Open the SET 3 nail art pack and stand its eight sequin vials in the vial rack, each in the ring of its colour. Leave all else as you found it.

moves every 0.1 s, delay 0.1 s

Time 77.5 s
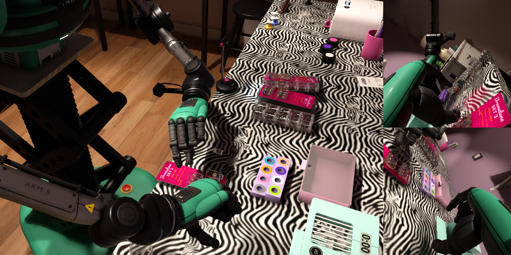C541 R514631338556583500551466579039t515509625i515584626m506543574r490540566l478540560e409550321 L496633378507572431531564570033t515486625i515421626m507456574r490460566l479461560e470617504

L500498493
L500498493
L499498493
L498497493
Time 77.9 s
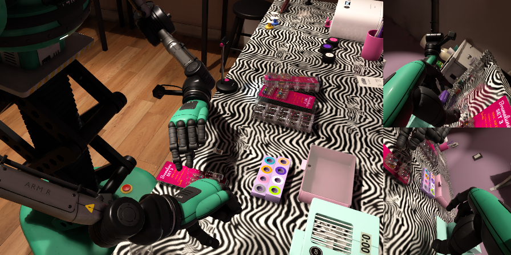C541 R514631338556583500551466579039t515509625i515584626m506543574r490540566l478540560e409550321 L496633375507572431531564570033t515486625i515421626m507456574r490460566l479461560e471617501

L497497494
L497497494
L497497495
L498497496e504498498
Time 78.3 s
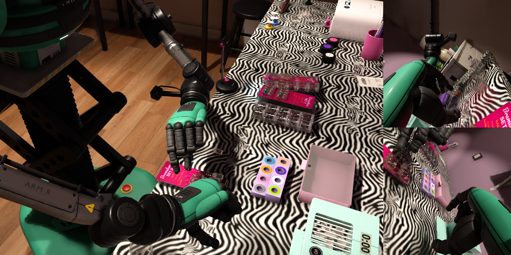C541 R514631338556583500551466579039t515509625i515584626m506543574r490540566l478540560e409550321 L495632372507572431531564570033t515486625i515421626m507456574r490460566l479461560e471617499

hold
hold
hold
L499499499
L497499498
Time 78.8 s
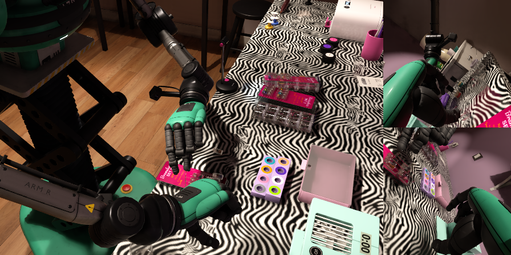C541 R514631338556583500551466579039t515509625i515584626m506543574r490540566l478540560e409550321 L494631372507572431531564570033t515486625i515421626m507456574r490460566l479461560e472616499

L496499496
L495499494
L496499493
L497500493
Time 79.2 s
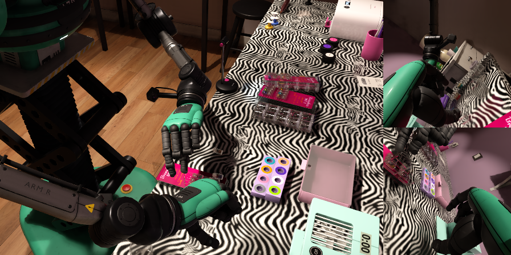C541 R514631338556583500551466579039t515509625i515584626m506543574r490540566l478540560e409550321 L492631369507572431531564570033t515486625i515421626m507456574r490460566l479461560e472616497

L498501493
L497501493
L497501493
L497501494
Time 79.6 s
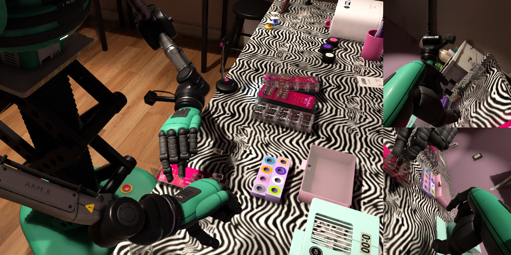C541 R514631338556583500551466579039t515509625i515584626m506543574r490540566l478540560e409550321 L492631366507572431531564570033t515486625i515421626m507456574r490460566l479461560e472617495

L498501495
L498500496
L499500498
hold
